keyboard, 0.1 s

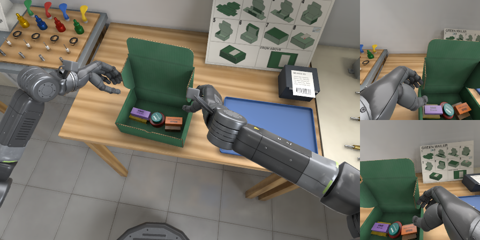R 22 563 356, -58 76 31, 48 1 88, 30, tips 15 24 124, 21 70 126, 4 69 125, -13 70 122, -27 71 109. L -207 562 420, 65 76 -2, -2 -1 -100, 30, tips 15 -24 125, 21 -70 125, 3 -69 125, -12 -70 122, -27 -71 109. Base. Camera 1528, -1 89 46, 100 1 0

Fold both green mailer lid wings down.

R> a3 e3 l1 x1 L> d2 r1 s1 q3 x1
